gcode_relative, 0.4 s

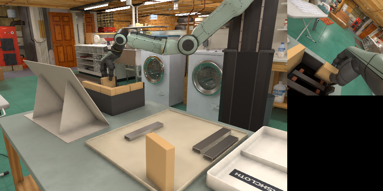R 289 -717 129, -1 -1 -100, -35 -94 1, 24, tips 20 35 149, 31 78 150, 9 78 150, -13 52 67. Base. Camera 1277 38 370, -85 -45 -28, -46 89 -2

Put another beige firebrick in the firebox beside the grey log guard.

G91 G1 X10.4 Y9.9 Z25.4 A-0.1 B0.0 C1.5 S38.5
M100 (thumb) -0.1 -7.6 0.3
M100 (index) 0.0 7.8 -0.8
M100 (middle) 0.0 8.3 -0.9
M100 (ring) 0.0 -1.3 6.8
